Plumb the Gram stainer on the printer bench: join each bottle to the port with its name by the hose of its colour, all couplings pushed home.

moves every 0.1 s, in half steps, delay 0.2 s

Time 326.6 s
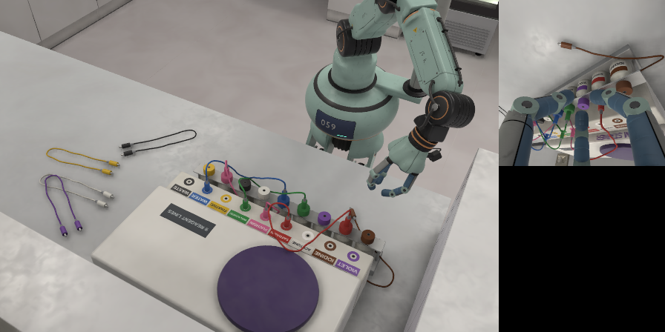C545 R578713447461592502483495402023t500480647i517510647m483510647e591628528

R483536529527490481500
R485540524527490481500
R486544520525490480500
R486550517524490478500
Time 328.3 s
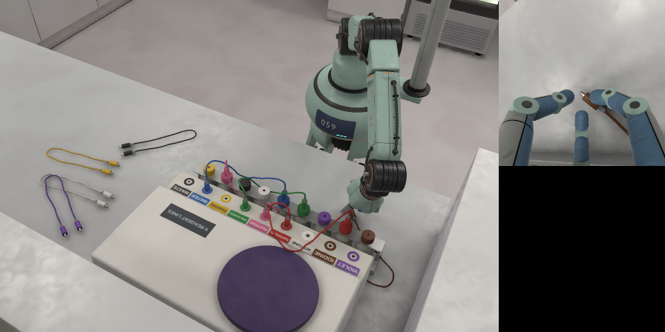C545 R571748461494590543512544411023t500480647i517510647m483510647e579652511

R500510497500502500500
R500512500500502500500
R500514500
R499514499
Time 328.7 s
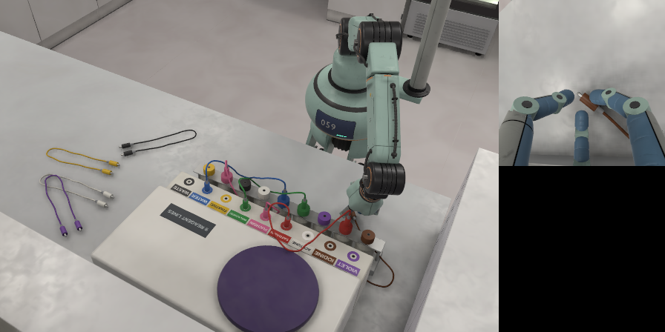C545 R571750460495590544511544411023t500480647i517510647m483510647e579653510

R501512499
R503510500
R501508501
Rm500501500
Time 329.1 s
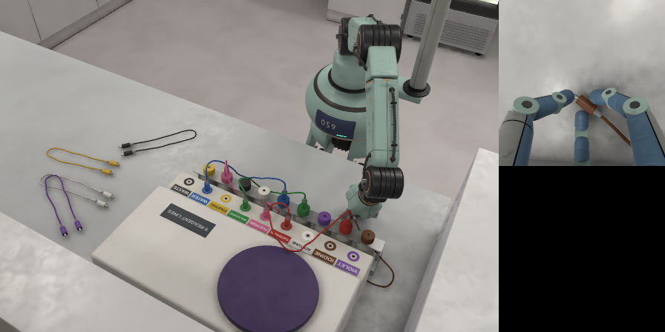C545 R571753460495590544511544411023t500480647i517510646m483509646e579655509

R500500500i501501501
Rm500502501
Rm500502501
Ri501502501
hold
hold
Ri494497501m506497501
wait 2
R500502503i500501501m501501501
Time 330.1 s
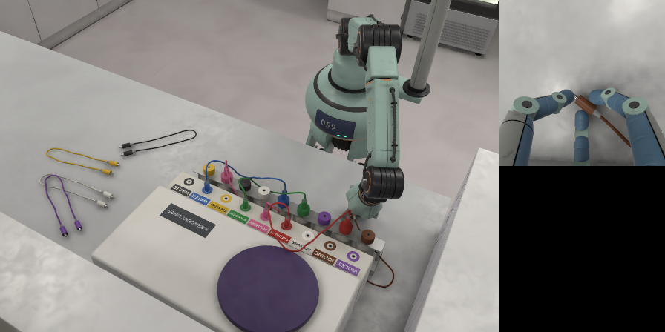C545 R571753460495590543510544411022t500480647i516509647m484509647e579655509

Ri501502501m499502501
Ri502503501m499503501
R500502500m498502501
Ri502502501m497502501
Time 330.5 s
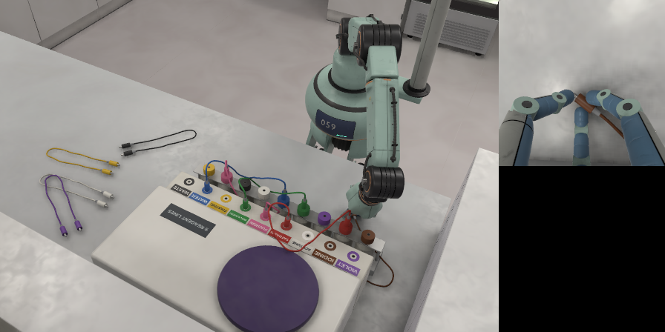C545 R572753460495590543511544411018t500480647i514507648m487507648e579655509

Ri503502501
Rm496503502
Ri504502502
Rm496503502
R499502501
R499502507
R499502516
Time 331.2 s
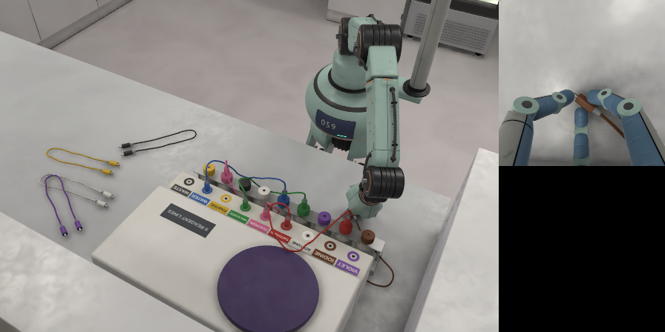C545 R572752460495590543510544411019t500480647i515507648m486507648e579655509

R498500525
R496500533
R495500534
R495502534i501500501
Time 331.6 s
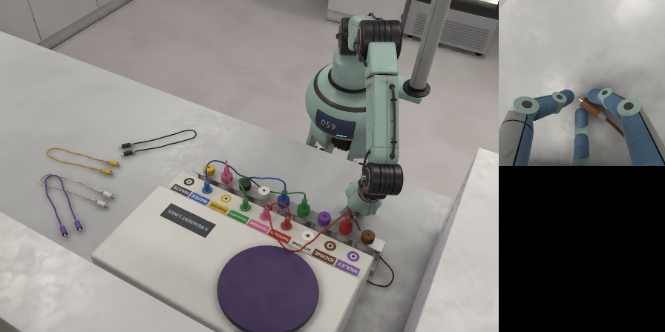C545 R571752463495590543511544411021t500480647i516508649m484508649e579652511

R495500534
R495500534i499500500
R498502531m500501500
R498504528i498500500m501500500
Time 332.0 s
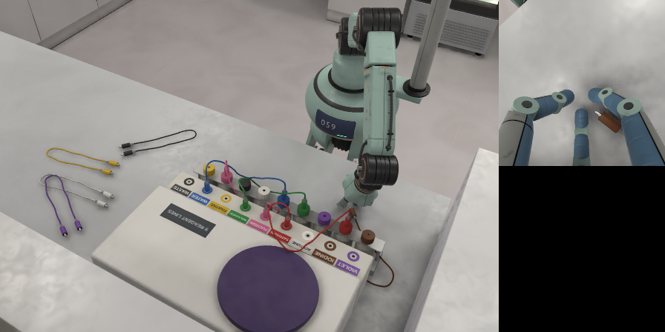C545 R570752471495590543511544411022t500480647i517508650m483509650e578646514

R498504523i498499501m500500501
R499506516
Ri501500501m497501501
Ri503502501
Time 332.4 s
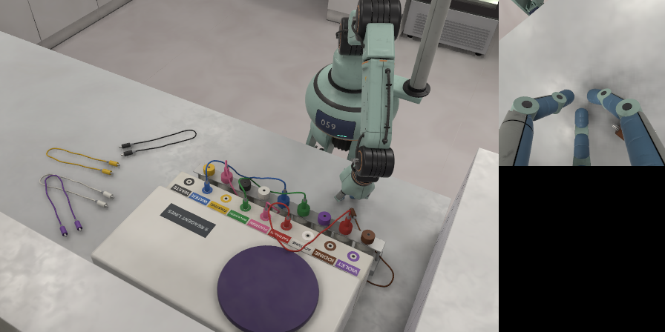C545 R570752477495590543510544411020t500480647i515507650m485508649e578642517

Ri504502502m495502502
Ri505503502
R500502503i504502502m496502502
R500496500i501501500m499501500
R500488497t500499500
R503480486500502500500t500495500i505503498m495503498
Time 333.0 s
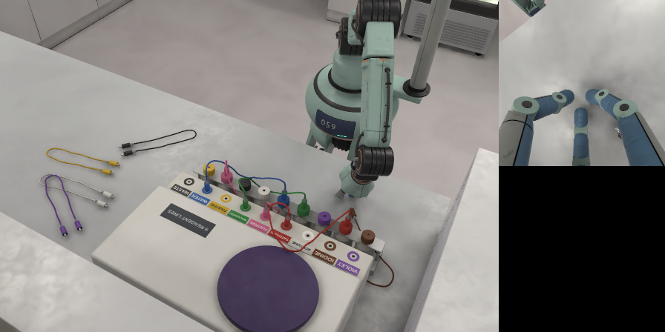C545 R570752477495590543510544411019t500480647i514506650m484508650e577641518

R502476475t500498500i506504498m497503498
R504482467t500501500i504503498m498502498
R504492465i501502498m501500499
R504498462i499500499
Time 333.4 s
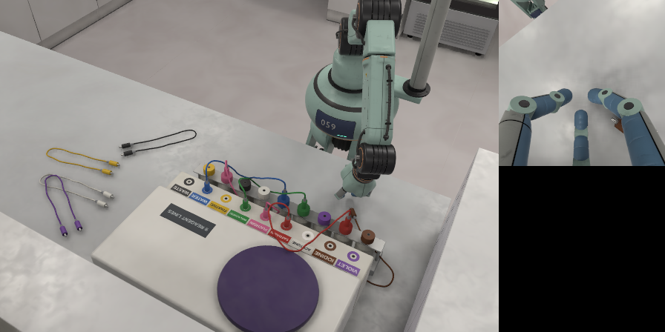C545 R570748475495590543510544411026t500477647i517509649m481510648e578641518

R504500462i499500499
R502502463
R502504466
R502504475
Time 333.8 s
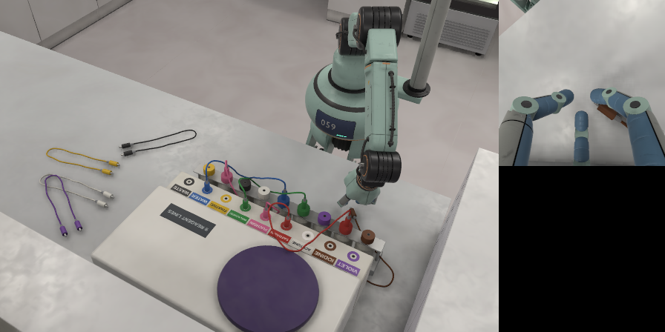C545 R571747466495590544510544411025t500480647i518510647m482510647e578647514

R503504486
R501504493
Rm501500500
hold
